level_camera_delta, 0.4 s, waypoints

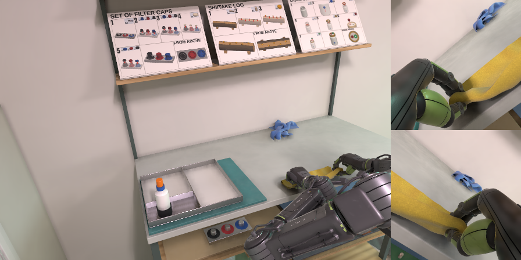R 566 664 911, -17 88 44, -32 -47 82, 0, tips 19 42 123, 25 56 125, 8 52 124, -10 43 56, -22 42 51. L 360 663 846, -6 88 47, 12 47 -87, 1, tips 17 -39 123, 25 -56 125, 9 -55 124, -10 -43 56, -22 -42 51. Base. Camera 699, -4 41 91, 100 9 0

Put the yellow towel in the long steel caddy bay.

R494448523t500528485i496482493m498488493r500500500l500500500 L492448522500500500499t503469484i495517492m495515492r500500500l500500500 B500500500
